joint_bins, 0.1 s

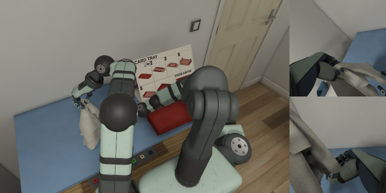R joints 111 21 53 109 -7 25 5, 514 112 186, -4 91 -42, 100 4 0, 43, tips 13 11 105, 17 67 105, 3 66 105, -11 67 102. L joints 161 -15 25 84 75 -55 30, 481 172 358, 1 4 -100, -31 -95 -4, 0, tips 14 -37 102, 18 -48 104, 3 -47 104, -10 -45 102. Torso joints 763. Base. Camera -85 207 911, 62 -33 -71, -47 -88 0

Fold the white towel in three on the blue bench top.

128 128 128 128 128 128 128 131 128 128 127 128 128 128 128 128 128 128 128 128 128 128 128 128 128 128 128 0 128 128 128 128 128 128 128 128 128 128 128 128 128 128 128 128
